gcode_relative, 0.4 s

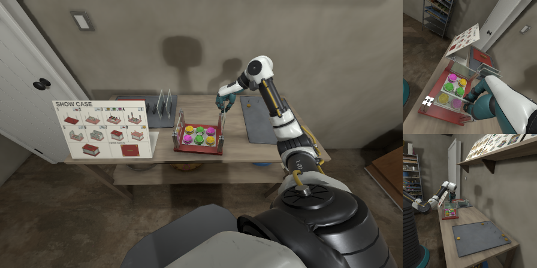R 475 -366 234, -5 5 -100, 66 75 0, 0, tips 15 38 125, 24 51 126, 6 54 124, -10 41 58, -22 41 53. Base. Camera 76 -41 637, 58 -30 -76, -45 -89 1

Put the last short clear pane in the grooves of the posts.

G91 G1 X-3.1 Y1.7 Z-4.1 A-0.9 B-1.9 C0.0 S0.0
